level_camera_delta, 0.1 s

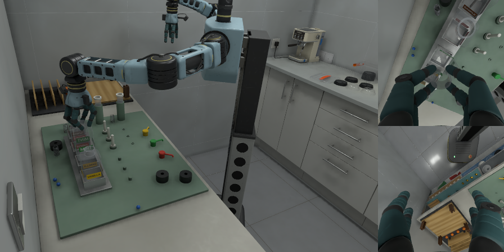R -78 356 1665, 0 100 0, -14 0 -99, 112, tips 19 -66 131, 19 66 131, -19 66 131, -19 -66 131. L -360 524 925, 0 100 0, 53 0 85, 16, tips 19 16 130, 19 -16 130, -19 -16 130, -19 16 130. Base. Camera 736, 3 48 88, 100 -6 0

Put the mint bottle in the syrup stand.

R500500500500500500500 L500502499500499500485t500494498i500510496m500511496r500489496 B500500500
